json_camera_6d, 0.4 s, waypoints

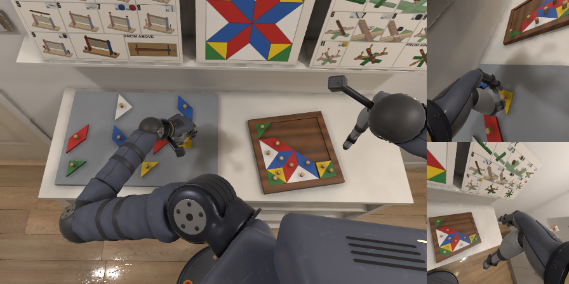R 322 -35 676, -3 41 91, 65 -69 33, 96, tips 15 -12 123, 21 106 124, 4 106 125, -13 107 122, -28 104 102. L -99 -11 1102, -2 42 91, -71 63 -31, 22, tips 15 -28 124, 23 -65 125, 7 -65 125, -10 -40 66, -21 -39 60. Base. Camera 1057, 3 -41 -91
{"right": {"position": [0.322, -0.035, 0.676], "rotation": [-0.761, -0.598, 0.250, 0.648, -0.685, 0.332], "gripper": 0.096, "thumb": [0.015, -0.012, 0.123], "index": [0.021, 0.106, 0.124], "middle": [0.004, 0.106, 0.125], "ring": [-0.013, 0.107, 0.122], "little": [-0.028, 0.104, 0.102]}, "left": {"position": [-0.099, -0.011, 1.102], "rotation": [0.700, 0.656, -0.281, -0.714, 0.629, -0.307], "gripper": 0.022, "thumb": [0.015, -0.028, 0.124], "index": [0.023, -0.065, 0.125], "middle": [0.007, -0.065, 0.125], "ring": [-0.010, -0.040, 0.066], "little": [-0.021, -0.039, 0.060]}, "base": [0.000, 0.000, 0.000]}

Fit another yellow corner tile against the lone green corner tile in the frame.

{"right": {"position": [0.322, -0.035, 0.676], "rotation": [-0.761, -0.599, 0.250, 0.648, -0.685, 0.332], "gripper": 0.096, "thumb": [0.015, -0.012, 0.123], "index": [0.021, 0.106, 0.124], "middle": [0.004, 0.106, 0.125], "ring": [-0.013, 0.107, 0.122], "little": [-0.028, 0.104, 0.102]}, "left": {"position": [-0.098, -0.002, 1.118], "rotation": [0.700, 0.656, -0.281, -0.713, 0.630, -0.307], "gripper": 0.010, "thumb": [0.015, -0.033, 0.125], "index": [0.024, -0.057, 0.125], "middle": [0.007, -0.057, 0.125], "ring": [-0.010, -0.040, 0.066], "little": [-0.021, -0.039, 0.060]}, "base": [0.000, 0.000, 0.000]}
